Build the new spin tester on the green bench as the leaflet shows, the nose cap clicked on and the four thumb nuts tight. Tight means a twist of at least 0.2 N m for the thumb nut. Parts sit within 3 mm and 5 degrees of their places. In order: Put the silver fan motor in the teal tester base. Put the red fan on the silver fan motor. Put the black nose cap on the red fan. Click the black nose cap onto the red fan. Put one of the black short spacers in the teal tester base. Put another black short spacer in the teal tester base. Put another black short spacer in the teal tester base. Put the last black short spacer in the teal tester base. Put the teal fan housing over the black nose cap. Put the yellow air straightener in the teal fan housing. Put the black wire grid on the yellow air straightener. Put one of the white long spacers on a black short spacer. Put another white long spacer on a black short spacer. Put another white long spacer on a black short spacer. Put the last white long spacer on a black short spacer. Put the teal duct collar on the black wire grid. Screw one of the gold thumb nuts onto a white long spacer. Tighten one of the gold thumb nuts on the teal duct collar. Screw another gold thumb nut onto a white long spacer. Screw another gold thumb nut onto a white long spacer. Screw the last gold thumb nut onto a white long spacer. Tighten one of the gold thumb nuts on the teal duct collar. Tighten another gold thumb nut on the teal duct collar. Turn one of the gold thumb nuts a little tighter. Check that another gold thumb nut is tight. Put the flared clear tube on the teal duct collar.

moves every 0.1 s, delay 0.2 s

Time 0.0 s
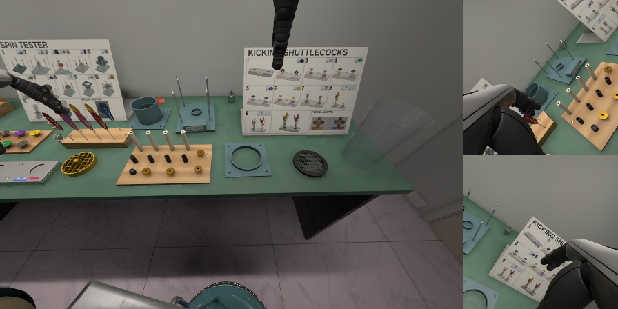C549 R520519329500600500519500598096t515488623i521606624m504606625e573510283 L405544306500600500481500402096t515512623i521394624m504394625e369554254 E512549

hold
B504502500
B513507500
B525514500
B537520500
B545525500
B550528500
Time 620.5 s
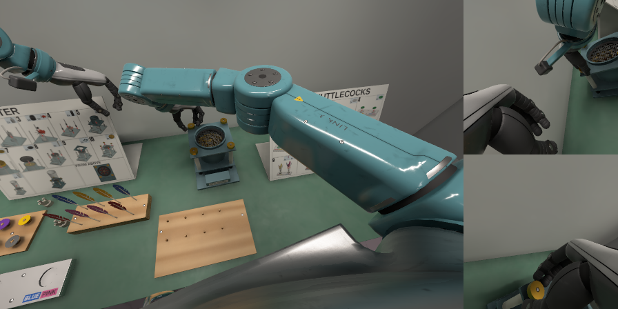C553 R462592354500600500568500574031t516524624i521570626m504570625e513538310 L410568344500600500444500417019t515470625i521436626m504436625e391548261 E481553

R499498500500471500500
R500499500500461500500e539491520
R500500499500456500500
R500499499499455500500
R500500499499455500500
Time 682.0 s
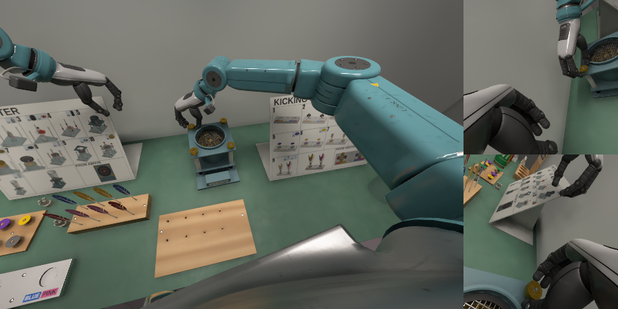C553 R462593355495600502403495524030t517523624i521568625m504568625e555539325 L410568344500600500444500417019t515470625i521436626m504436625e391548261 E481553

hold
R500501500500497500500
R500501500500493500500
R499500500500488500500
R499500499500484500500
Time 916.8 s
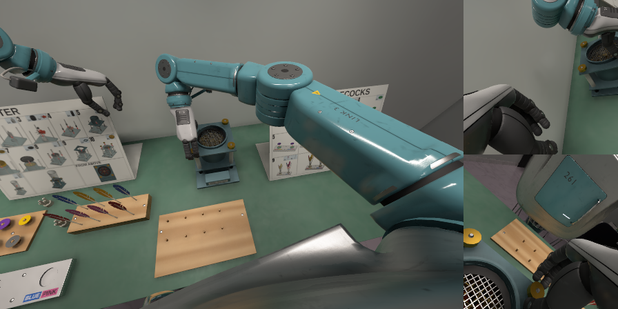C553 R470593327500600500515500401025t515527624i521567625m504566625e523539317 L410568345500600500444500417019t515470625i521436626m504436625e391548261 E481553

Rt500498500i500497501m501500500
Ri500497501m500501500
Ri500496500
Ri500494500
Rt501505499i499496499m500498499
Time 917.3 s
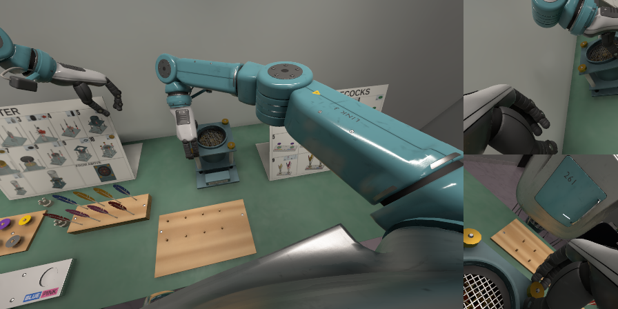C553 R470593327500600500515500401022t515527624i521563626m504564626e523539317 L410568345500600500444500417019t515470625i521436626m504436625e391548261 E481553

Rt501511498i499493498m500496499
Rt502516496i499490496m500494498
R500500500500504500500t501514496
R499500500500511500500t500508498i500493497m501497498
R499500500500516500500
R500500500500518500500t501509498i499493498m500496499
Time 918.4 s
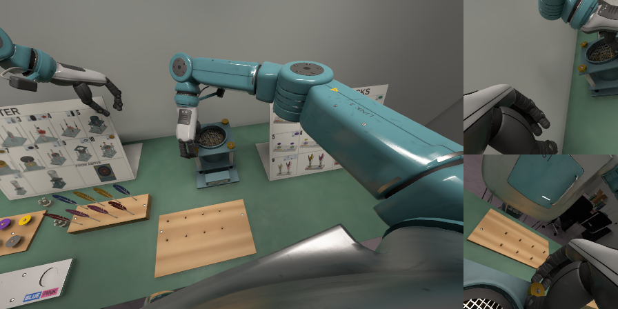C553 R470593326501600501479501402017t515530624i521561625m504563625e533540321 L410568345500600500444500417019t515470625i521436626m504436625e391548261 E481553

R499500501500518500500
R500500501499518501500
R500500501500518501500
R499500501500518500500
R499500501500518500500e518495503
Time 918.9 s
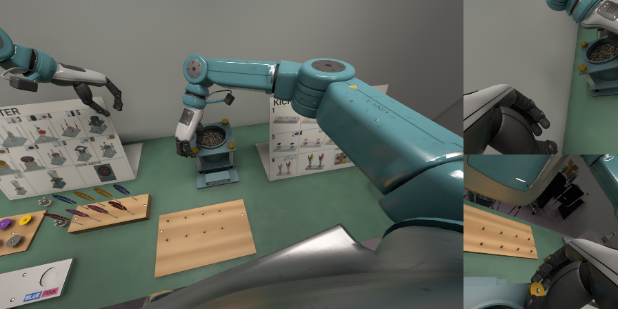C553 R470593326500600500448500414017t515530624i521561625m504563625e544540324 L410568345500600500444500417019t515470625i521436626m504436625e391548261 E481553

R500500501500518501500
R500500501500518501500
R500499501500513500500
R500500501500506500500
hold
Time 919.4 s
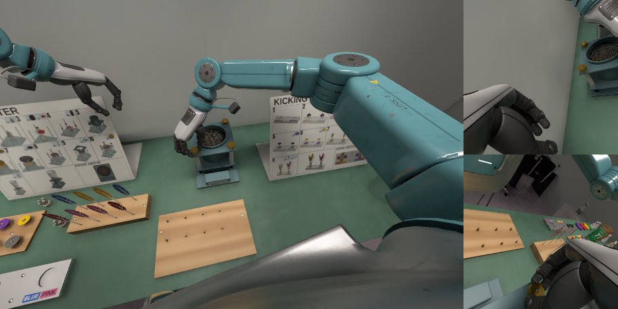C553 R470592326500600500424500435017t515530624i521561625m504563625e553538325 L410568344500600500444500417019t515470625i521436626m504436625e391548261 E481553

hold
hold
hold
hold
hold
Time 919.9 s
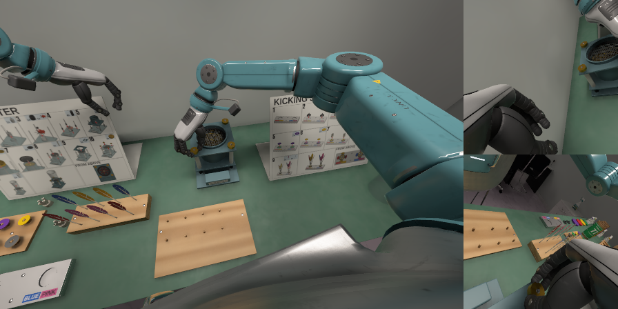C553 R470593326500600500422500437017t515530624i521561625m504563625e555537325 L410568344500600500444500417019t515470625i521436626m504436625e391548261 E481553

Rt500513497
hold
hold
hold
hold
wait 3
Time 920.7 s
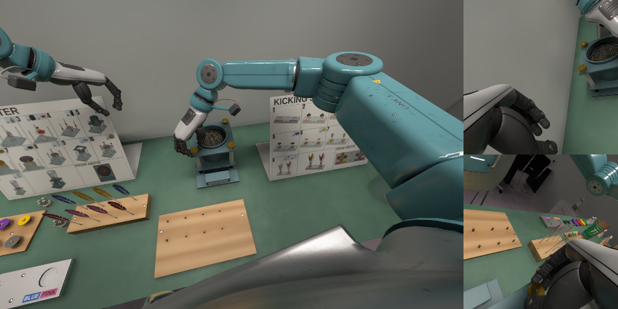C553 R470593326500600500422500437017t515530624i521561625m504563625e555537325 L410568344500600500444500417019t515470625i521436626m504436625e391548261 E481553

hold
hold
hold
hold
hold
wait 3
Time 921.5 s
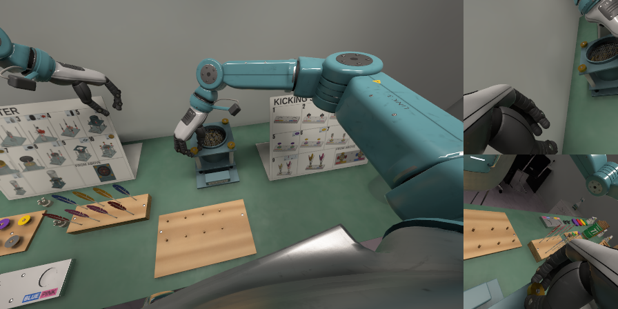C553 R470592326500600500422500437017t515530624i521561625m504563625e555537325 L410568344500600500444500417019t515470625i521436626m504436625e391548261 E481553

hold
R500500501501508500500
R500500501501516500500
R500500501500519500500
R500500502500520500500e511488499
R500500502500520500500
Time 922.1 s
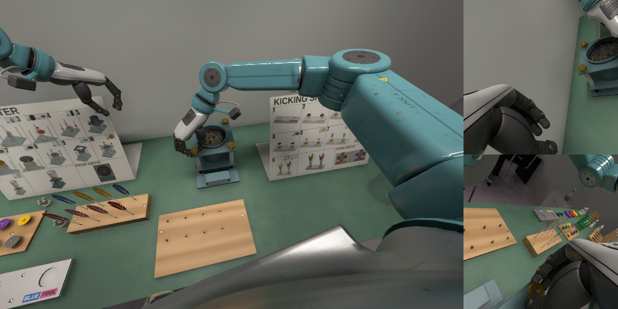C553 R470593326500600501414500449017t515530624i521561625m504563625e557536325 L410568344500600500444500417019t515470625i521436626m504436625e391548261 E481553

R500500501500519500500
R500500502500512500500
Rt501513496i500492497
hold
hold
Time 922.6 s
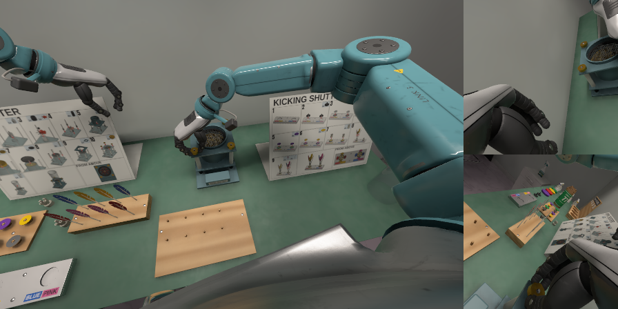C553 R470593326500600500403500475017t514530624i521561625m504563625e562532325 L410569345500600500444500417019t515470625i521436626m504436625e391549261 E481553

R500500502501508500500
R500500502501516500500e503484499
R501500502501520500500
R501500502500520500500
R501500502500520500500
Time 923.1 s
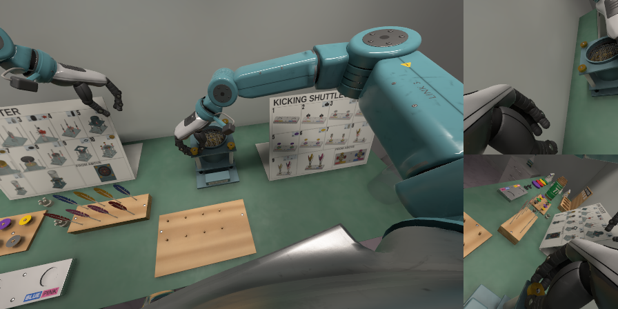C553 R470593326500600500400500490017t515530624i522561625m504563625e563529325 L410568345500600500444500417019t515470625i521436626m504436625e391548261 E481553

R500500502500519500500
R500500502501512500500
R501500502501505500500
hold
hold
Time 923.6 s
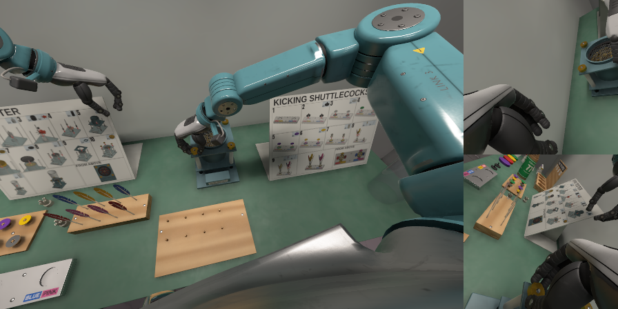C553 R470593326500600500402500518017t514530624i522561625m504563625e562522324 L410568345500600500444500417019t515470625i521436626m504436625e391548261 E481553

R501500502500508499500
R501500502500516499500
R501500502501520499500e495496500
R501500502501521500500
R501500502501521500500
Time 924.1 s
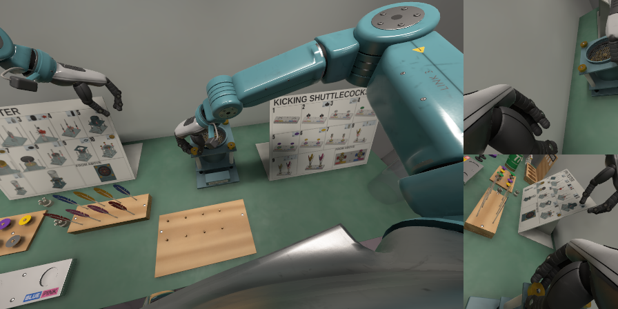C553 R470593326500600500405500533017t513531624i522561625m504564625e562522324 L410568345500600500444500417019t515470625i521436626m504436625e392548261 E481553

R502500502500519500500t504513496i499493498m500492497
R502500502500513499500
hold
hold
hold
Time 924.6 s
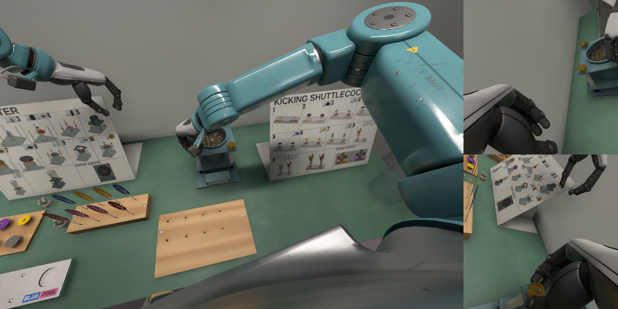C553 R470592326500600500419500558017t513531624i522561625m504564625e559522324 L410568344500600500444500417019t515470625i521436626m504436625e391548261 E481553

Rt505518494i498488496m501490496
Rt506519493m501489495
Rt506520493i498487496
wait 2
R502500502501506499500
R502500502501512499500
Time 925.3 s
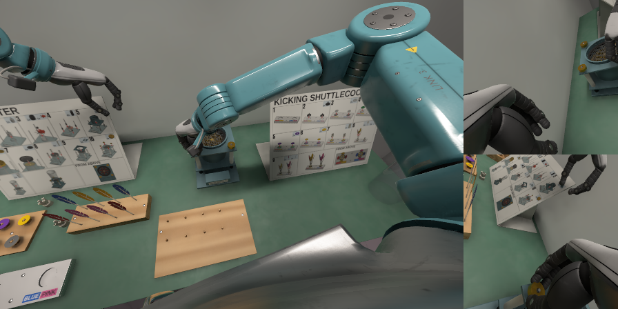C553 R470592326500600500419500558016t514531624i521561626m504564625e559522324 L410568344500600500444500417019t515470625i521436626m504436625e391548261 E481553

R502500502501514500500
R503500502500514500500e492498499
R503500502500514499500
R503500502501514499500
R503500502501510499500
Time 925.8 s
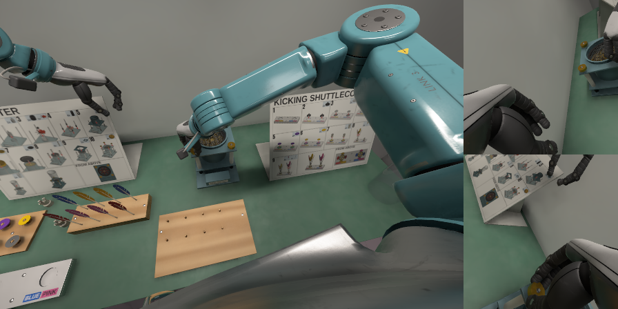C553 R470593326499600500432500573016t513531624i521561626m504564625e556523324 L410568345500600500444500417019t515470625i521436626m504436625e392549261 E481553

Rt507520493i499487495
hold
hold
Rt509525490i498484494m500487495
Rt509526489i498483493m500487494
Rt509527489m501487494
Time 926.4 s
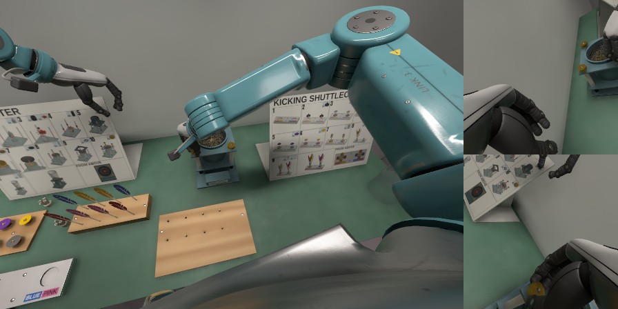C553 R470593326499600500439499579016t513532623i523560625m504564625e553523324 L410569345500600500444500417019t515470625i521436626m504436625e392549261 E481553

Ri497483493
hold
R502500502
hold
R502500502500504499500
R502500502500508499500
R503500502500512499500
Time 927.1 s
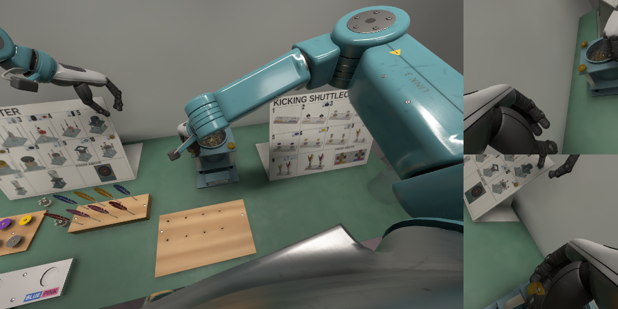C553 R470593326500600500440499580015t514532623i523560625m504563625e553523324 L410569345500600500444500417019t515470625i521436626m504436625e392549261 E481553

R503500502500514499500
R503500502501514499500
R503500502501514499500t510527489
R503500503500512499500
Re495497499
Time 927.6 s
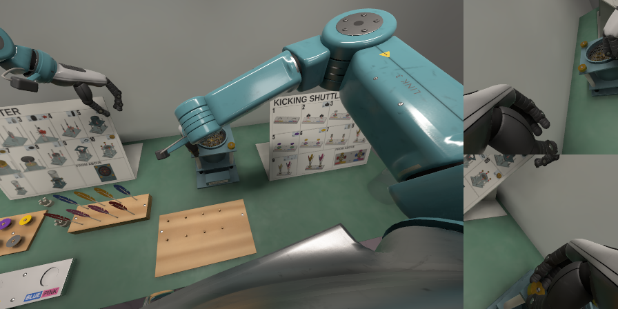C553 R470593326500600500457500590015t513532623i523560625m504563625e549524324 L410569345500600500444500417019t515470625i521436626m504436625e392549261 E481553

hold
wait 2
Rt511531485i497480491m501486494
Rt512532484i497479490
Rt512533484
Rm500486493
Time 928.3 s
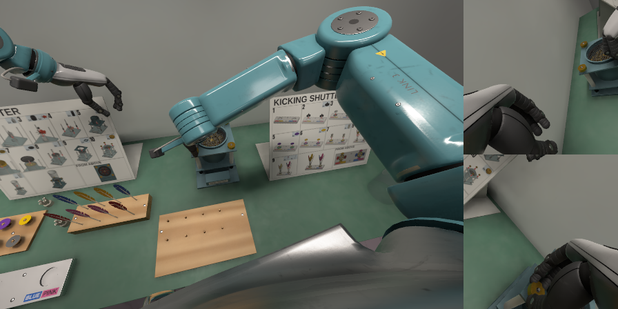C553 R470593326500600500463500593015t514532623i524560625m504563625e546523324 L410569345500600500444500417019t515470625i521436626m504436625e392548261 E481553

Ri491480490
hold
hold
Rt505517494i491488495m501494498
Rt499500500i499501500m500500501
Rt500499500m500501500
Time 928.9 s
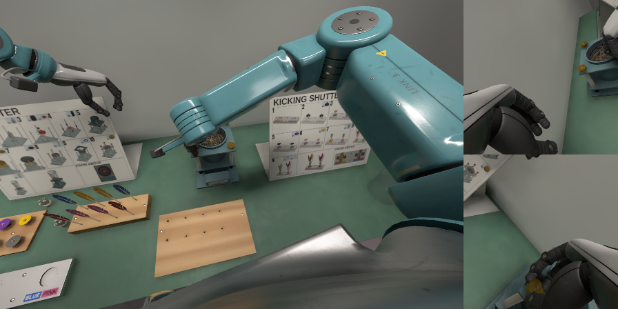C553 R470593326500600500464500593011t517532623i531556624m504561624e546523324 L410568345500600500444500417019t515470625i521436626m504436625e391548261 E481553

R501500501t501499500i502501500m500501500
Rt501499500i501502500m500502500
Rt501499500i501503500m500503500
Rt500499500i497506500m500503500
Rt500499500i498505500m500501500
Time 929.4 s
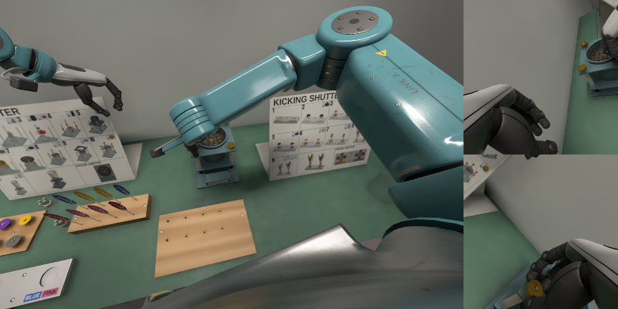C553 R470593327500600500464500593018t516528624i531560624m504563624e546523324 L410569345500600500444500417019t515470625i521436626m504436625e391548261 E481553

Ri498503500
hold
Ri497501500
Ri496501501m500501501
Rt499500501i495501501
R500500500500499500500t499496501i496504501m500504501
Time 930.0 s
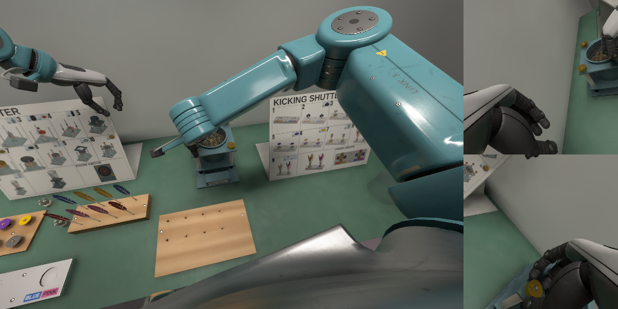C553 R470593327500600500464500593023t516528624i528565624m504565624e546523323 L410569345500600500444500417019t515470625i521436626m504436625e391548261 E481553

R499499500500496500500m500504500
R498498500500492500500i498503500
R497497499500487500500
R497497499500483500500
R498498499500481500500
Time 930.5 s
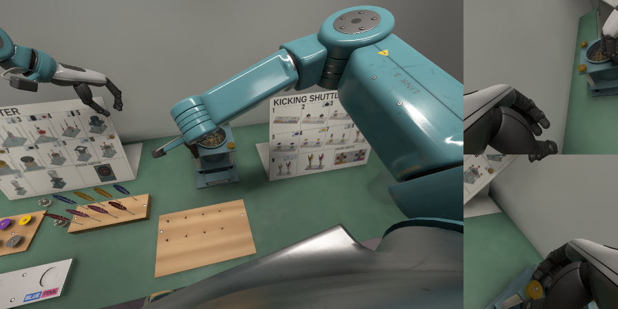C553 R470593327501600500459500591030t515524625i522570626m504569625e547523324 L410569345500600500444500417019t515470625i521436626m504436625e391548261 E481553

R499499498500480500500
R500500498500480500500e513497500
R500500499500480500500
R500500499500480501500
R501500500500481501500
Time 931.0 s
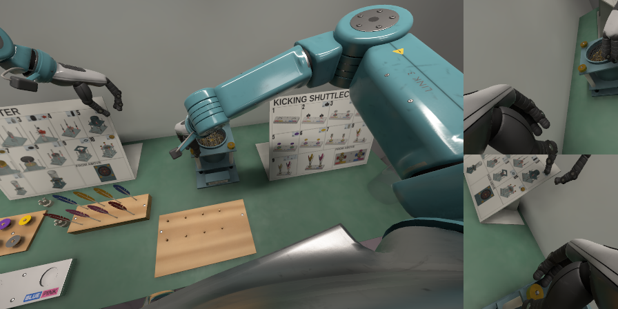C553 R469592326501600501431500572031t515524625i521570626m504570625e554522324 L410569345500600500444500417019t515470625i521436626m504436625e391548261 E481553

R501500500499481500500
R501500500499481500500
R501500500500481500500
R501500500500480500500e504495499
R501501500500480500500
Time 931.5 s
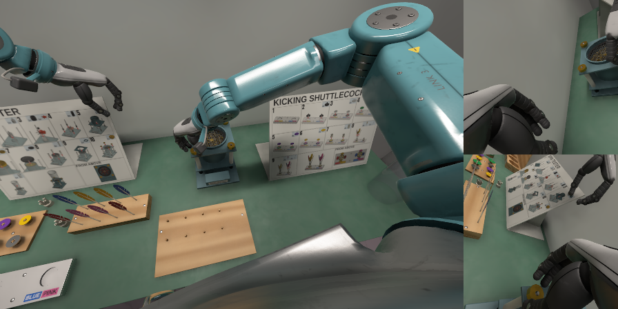C553 R469592325500600500410500543031t515524625i521570626m504570625e560522324 L410569345500600500444500417019t515470625i521436626m504436625e391548261 E481553

R501502500500481500500
R501503501500485500500
R500503501500489500500
R500502500500494500500
hold
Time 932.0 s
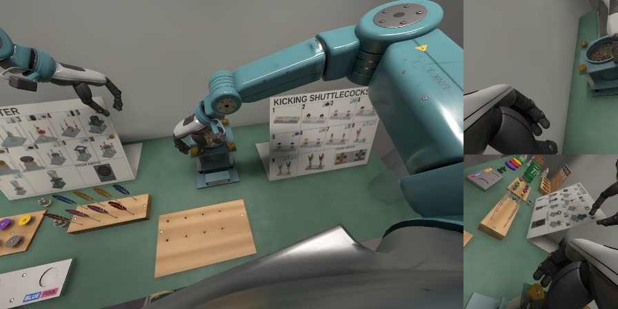C553 R469592326500600501401500511031t515524625i521570626m504570625e562522324 L410568345500600500444500417019t515470625i521436626m504436625e391548261 E481553

hold
R501500499
R501499498
hold
hold
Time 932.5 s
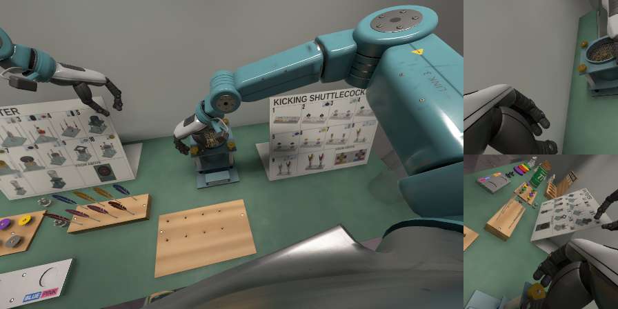C553 R470593325500600501400500506031t515524625i521570626m504570625e562523324 L410568345500600500444500417019t515470625i521436626m504436625e391548261 E481553

hold
Rt500508501m500495501
hold
Rt501510500m500495501
Rt501510499m500495501
Rt502517496m500495501
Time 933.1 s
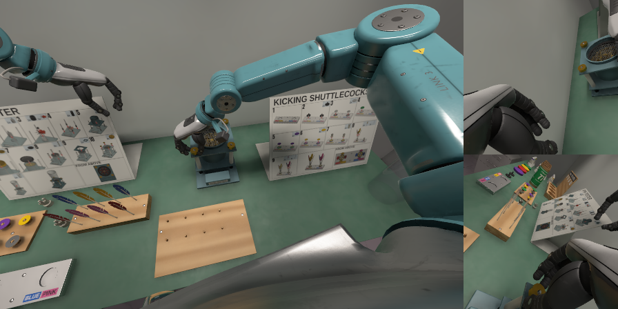C553 R470593325500600501400500506023t515530626i521570626m504566626e562523324 L410568345500600500444500417019t515470625i521436626m504436625e391548261 E481553

Rt501517496m500495501
Rt500517496m500494500
Rt500516496m500491498
Rt498512496m500489496
Rt495505498m501489496
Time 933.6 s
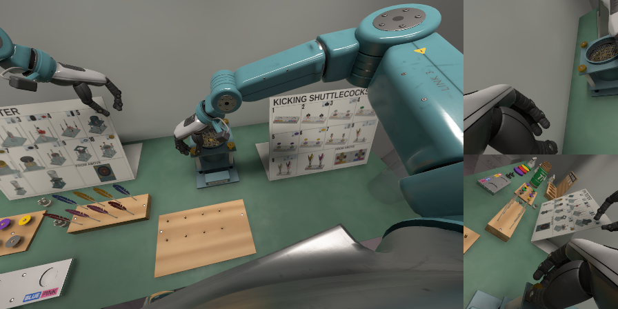C553 R470592325500600500400500506012t518540625i521570626m503563629e563523324 L410568345500600500444500417019t515470625i521436626m504436625e391548261 E481553

Rt494499499m501489496
Rt492496499m502489495
R501501502t492494500
Rt496498500m501495498
Rt500502501m499501501
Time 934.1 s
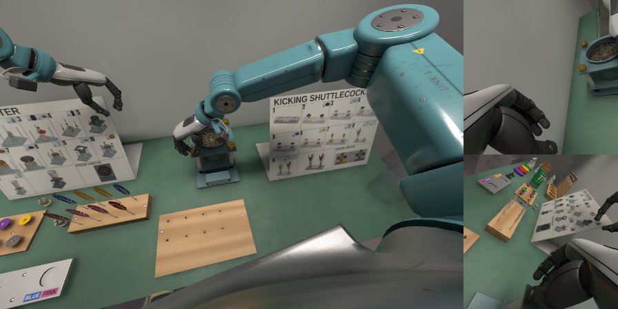C553 R469593325500600500400500506010t519540624i521570626m504559628e562523324 L410568345500600500444500417019t515470625i521436626m504436625e392548261 E481553

Rt500501501i500501500m499502501
Rt499499500i500502500m499502500
Rt498496500i500504500m500503499
Rt498495500i500504500m500503499
Rt496485500i500508500m500509498
Rt494480500
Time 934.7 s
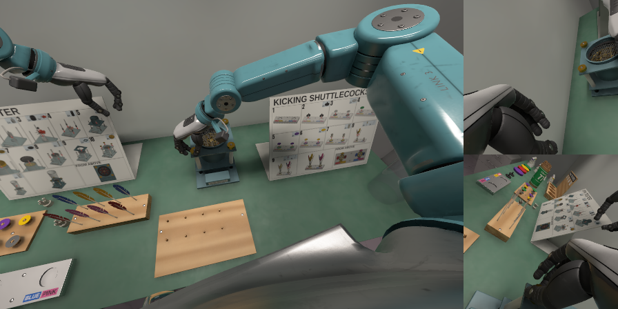C553 R470593325500600501400500506012t521540624i521572626m503562628e562523324 L410568345500600500444500417019t515470625i521436626m504436625e391548261 E481553

Rt493481500i500503500m501505499
Rt496492500i500499500m501501499
Rt500501500i500497500m500499499
Rt501504500i500496500
Rt501504500i500495500
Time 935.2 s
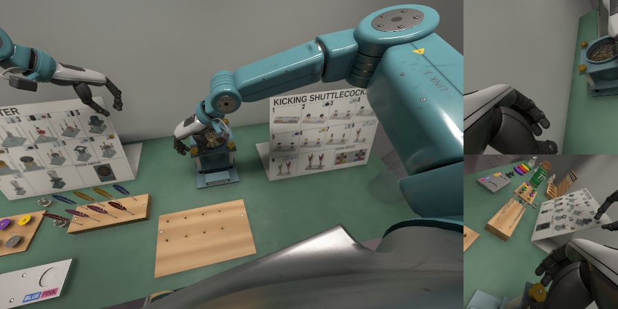C553 R470593325500600501400500506040t514520624i521579626m504570626e562523324 L410568345500600500444500417019t515470625i521436626m504436625e391548261 E481553

Ri500495500
Ri500495500
R500500500500499500500i500496500
R500499501500496500500
R500497502500492500500
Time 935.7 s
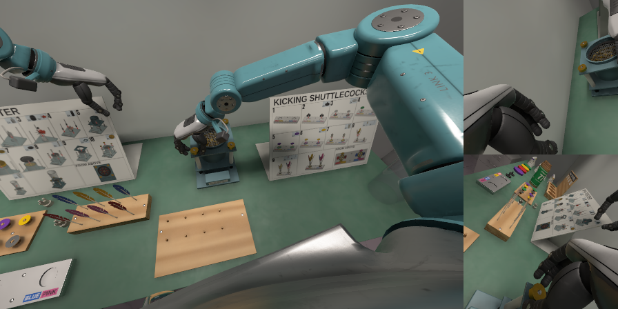C553 R470593325500600501400500506032t515524624i521572626m504570625e562523324 L410568345500600500444500417019t515470625i521436626m504436625e391548261 E481553

R501496502500487499500
R501496502500484500500
R500498501500482500500
R500500501500482500500
R500500501500482500500e493511501
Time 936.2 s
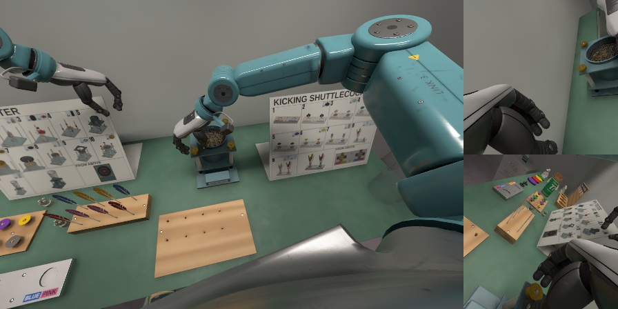C553 R470591326500600501401500488031t515524624i521569626m504570625e563526325 L410568345500600500444500417019t515470625i521436626m504436625e391548261 E481553

R500500500500482500500
R500499500500482500500
R500500500500482500500
R500500500500482500500
R500500500500482500500
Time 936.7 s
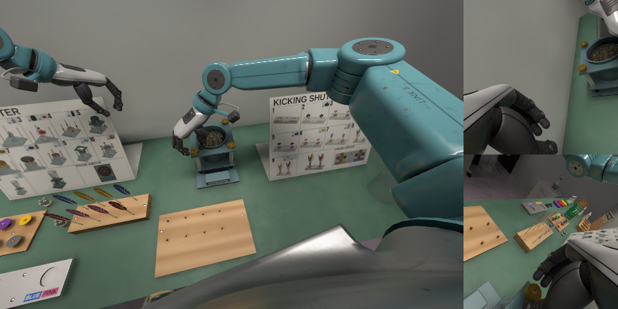C553 R470591326500600501410500457031t515524624i521569626m504570625e559533325 L410569345500600500444500417019t515470625i521436626m504436625e391548261 E481553

R500500500500482500500
R500501500500482499500
R500501500500482499500e481501499
R499500500500482500500
R500500501500482500500
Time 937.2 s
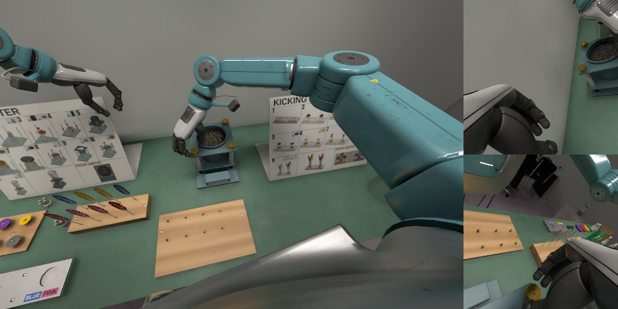C553 R470591326500600500429500430031t515524624i521569626m504570625e552537325 L410569345500600500444500417019t515470625i521436626m504436625e391548261 E481553

R500501500500482500500
R500500500500482499500
R500500500500482499500
R500500500500482500500
R500500500501482500500
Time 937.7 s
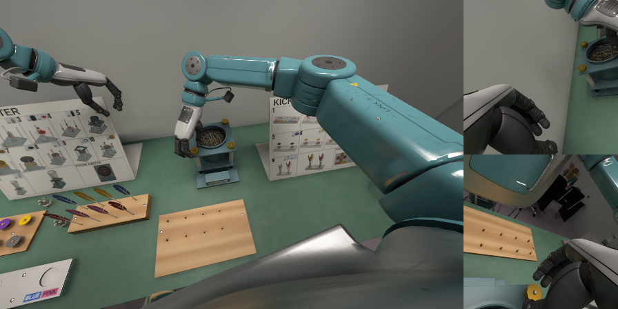C553 R470591326500600500456500410031t515524624i521569626m504570625e542538323 L410568345500600500444500417019t515470625i521436626m504436625e391548261 E481553

R500500500501482500500
R499500500500482500500e479496494
R500502500500482499500
R500503501501483499500
R500504500500486500500
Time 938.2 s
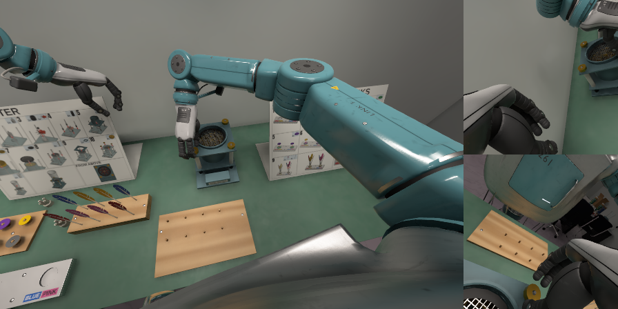C553 R470591326499600500488500401031t515524624i521569626m504570625e532538321 L410568345500600500444500417019t515470625i521436626m504436625e391548261 E481553

R500504500500490500500
R500503500
hold
hold
R500500500500500500500
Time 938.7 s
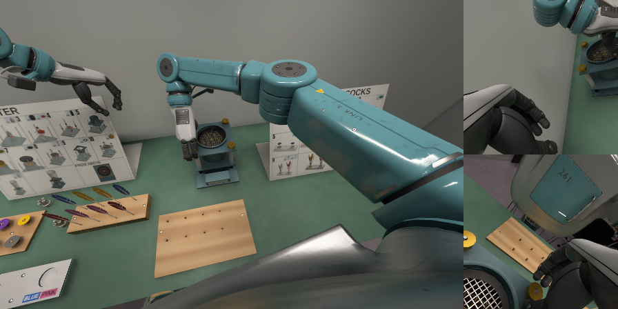C553 R470592326500600500510500401031t515524624i521569626m504570625e525538317 L410568344500600500444500417019t515470625i521436626m504436625e391548261 E481553

hold
Rt500504500i500494500m500495500
hold
Rt500504500i500494500m500495500
Rt500499500i500494500m500495500
Ri500494500m500495500
Ri500499500m500495500
